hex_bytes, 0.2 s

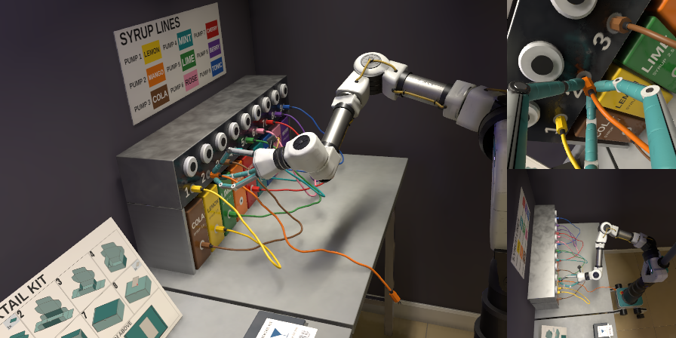R -158 565 1243, -86 34 39, 31 94 -14, 10, tips 0 -17 197, 7 6 198, -7 4 198. Base. Camera 1681, -4 41 91, 99 10 0

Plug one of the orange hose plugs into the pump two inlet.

8067F0824800800800DA1800800800800800800800800800800800800
